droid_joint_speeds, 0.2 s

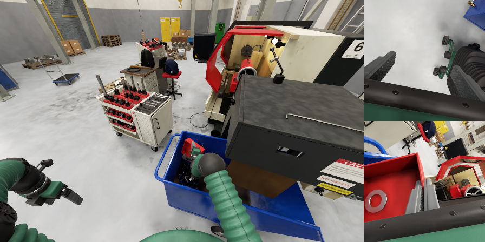R joints -18 66 -4 97 -163 62 103, 727 -86 148, 98 0 -20, 19 -24 95, 4. L joints 44 12 -10 110 2 58 -55, 294 499 296, 0 0 -100, 0 -100 0, 110. Torso joints 755. Base. Head 0 40. Camera 120 2 892, 76 0 -65, 0 -100 0

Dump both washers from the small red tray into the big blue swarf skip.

[-0.18, 0.26, -0.23, -0.14, 0.05, 0.39, -0.42, 1.00, 0.00, 0.00, 0.00, 0.00, 0.00, 0.00, 0.01, 0.00, 0.000, 0.000, 0.000, 0.00, 0.00, 0.00]
